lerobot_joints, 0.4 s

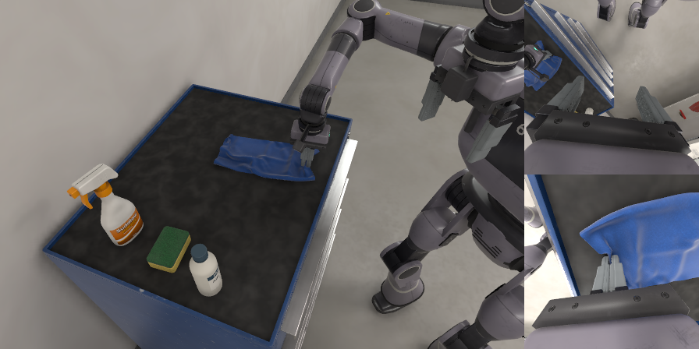R joints 92 71 -108 110 -97 74 -13, 396 -369 884, 3 -1 -100, 79 -61 3, 4. L joints 137 -2 -96 74 -43 97 -104, 338 -49 1228, 0 0 -100, 0 100 0, 94. Torso joints 392. Camera 756 214 1595, -24 -62 -75, -92 39 -3
{"right_j1.pos": 92.1, "right_j2.pos": 71.4, "right_j3.pos": -108.1, "right_j4.pos": 110.3, "right_j5.pos": -96.6, "right_j6.pos": 74.0, "right_j7.pos": -12.7, "right_grip.pos": 4, "left_j1.pos": 137.0, "left_j2.pos": -1.6, "left_j3.pos": -96.0, "left_j4.pos": 73.5, "left_j5.pos": -42.9, "left_j6.pos": 96.8, "left_j7.pos": -104.4, "left_grip.pos": 100, "t1.pos": 391.5}

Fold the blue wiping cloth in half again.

{"right_j1.pos": 97.6, "right_j2.pos": 71.2, "right_j3.pos": -109.6, "right_j4.pos": 108.3, "right_j5.pos": -93.5, "right_j6.pos": 76.3, "right_j7.pos": -15.4, "right_grip.pos": 2, "left_j1.pos": 137.0, "left_j2.pos": -1.7, "left_j3.pos": -95.8, "left_j4.pos": 73.3, "left_j5.pos": -42.9, "left_j6.pos": 97.0, "left_j7.pos": -104.4, "left_grip.pos": 100, "t1.pos": 390.6}
